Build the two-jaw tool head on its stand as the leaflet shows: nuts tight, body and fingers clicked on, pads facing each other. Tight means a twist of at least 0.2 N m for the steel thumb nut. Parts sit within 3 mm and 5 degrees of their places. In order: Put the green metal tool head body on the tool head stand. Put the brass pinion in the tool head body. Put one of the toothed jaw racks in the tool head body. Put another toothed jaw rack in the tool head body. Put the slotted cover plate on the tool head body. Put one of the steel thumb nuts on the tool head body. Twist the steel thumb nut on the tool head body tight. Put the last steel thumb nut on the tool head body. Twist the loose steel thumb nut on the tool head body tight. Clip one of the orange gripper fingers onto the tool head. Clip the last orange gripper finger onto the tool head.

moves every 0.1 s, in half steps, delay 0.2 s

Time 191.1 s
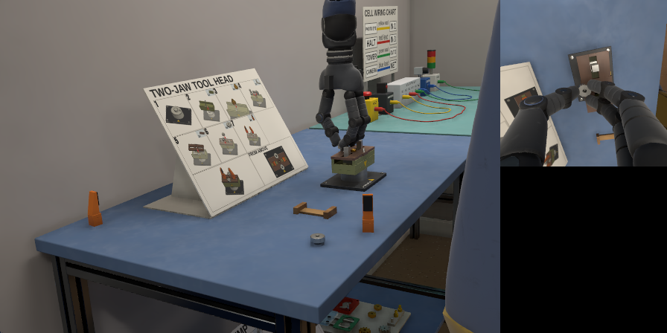C514 R549572569500600500565500424011t500481676i515516678m485514677e648450539

R499500497500550500500e502516505
R499500497500550500500
R499498497501550498500
R501500498500552500500
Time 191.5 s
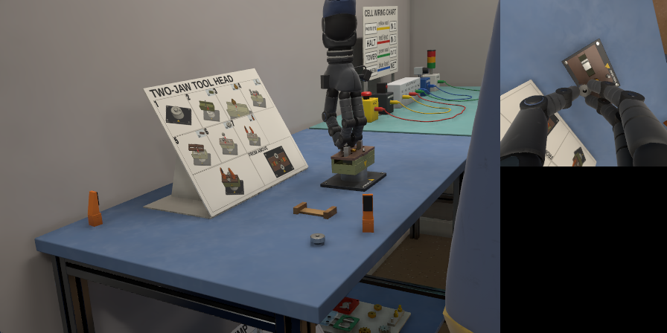C514 R549572569500600500535500407010t500482676i515516678m485514677e649453540

R500500496500550500500
R502500496500550500500e502514505
R500500496500550500500
R500500496500550500500
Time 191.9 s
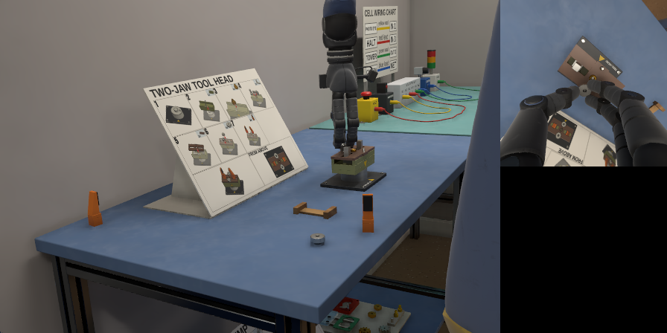C514 R549572569500600500498500400010t500482676i515515678m485513677e650456541

R500500496500550500500t500505498i500498499m500500501
R500500496500552500500e500512504
R500500496500550500500e495490497
R500500496500550500500e491486495
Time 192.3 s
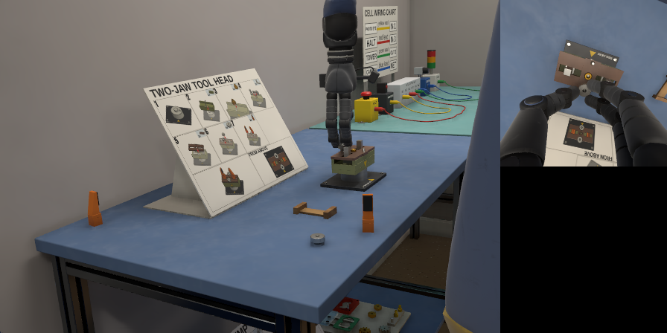C514 R549572570500600500462500408010t500482676i515515678m485513677e651458541

R500500496500550500500
R500502496500550500500t500504499m500498499
R500502496500550500500
R500500496500552500500e499516506
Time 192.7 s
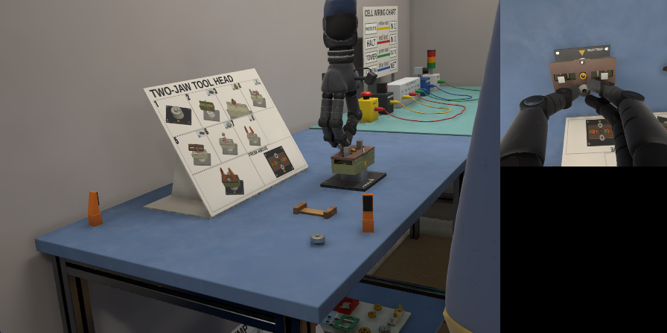C514 R550572569500600501430500429009t500482676i515514677m485513678e651456541

R498502495500552500500e495502502
R498502495500550500500e491486495
R499500493500550500500
R501502494500550500500e499506502
